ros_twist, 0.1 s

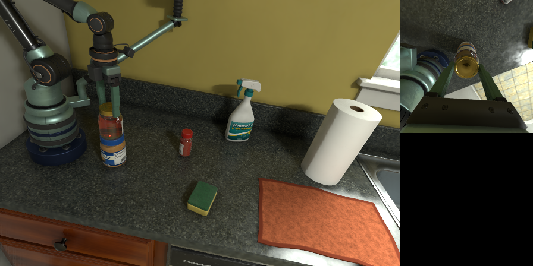R 144 138 209, 0 0 -100, 98 22 0, 58. Camera 764 -53 583, -61 55 -57, 60 79 13

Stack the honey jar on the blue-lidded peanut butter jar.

twist: {linear: {x: 0.007, y: 0.006, z: 0.020}, angular: {x: 0.00, y: 0.00, z: 0.00}}
gripper: {position: 0.048}
